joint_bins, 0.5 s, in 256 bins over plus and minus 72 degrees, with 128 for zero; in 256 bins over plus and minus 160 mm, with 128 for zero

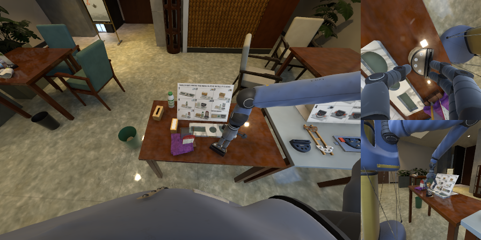R joints 95 49 -121 132 -67 -14 20, 501 -254 868, -3 1 -100, -85 53 3, 44, tips 0 -35 177, 15 32 178, -15 32 179. Torso joints 779. Base. Camera 130 -2 1586, 59 5 -80, 8 -100 0

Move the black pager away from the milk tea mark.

121 125 127 128 131 121 131 57 128 130 127 128 124 127 128 124 127 128 128 128 128
